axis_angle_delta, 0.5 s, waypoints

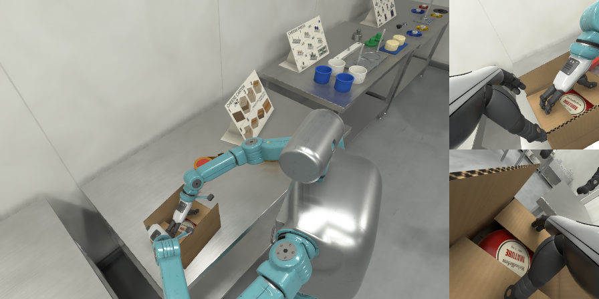R 522 124 871, 1 1 -100, 18 98 1, 96, tips 14 -37 105, 21 130 107, 5 131 108. L 500 248 1002, 4 -35 -94, -98 17 -11, 86, tips 15 3 125, 21 -97 125, 4 -97 126. Base. Camera 45 601 1946, 35 -63 -70, -89 -45 -4

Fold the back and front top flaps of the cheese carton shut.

right position: 0.0 -0.3 -0.6; rotation: -0.84 0.51 -0.17 0.7; thumb: 0.1 0.0 0.0; index: 0.0 0.0 0.0; middle: -0.1 -0.1 0.1
left position: -1.1 -3.0 -2.3; rotation: -0.21 -0.98 -0.04 16.3; gripper: 8.5; thumb: 0.0 -0.1 0.0; index: 0.0 0.0 0.0; middle: 0.0 0.0 0.0
base: 0.0 0.0 0.0
